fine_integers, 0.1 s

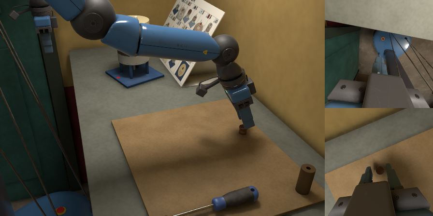R 680 -277 907, 36 -6 -93, -16 -99 0, 39. L 160 213 994, 0 0 -100, 0 -100 0, 0. Base. Camera 246 -959 1406, 23 83 -51, 96 -28 -1
67991,-27736,90717,30425,-2466,5818,3900,15962,21289,99375,-31407,-41,59,0,0,0,0

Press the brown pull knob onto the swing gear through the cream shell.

67938,-27717,89525,30155,-2450,6814,3900,15932,21305,99394,-31408,-39,50,0,0,1,4
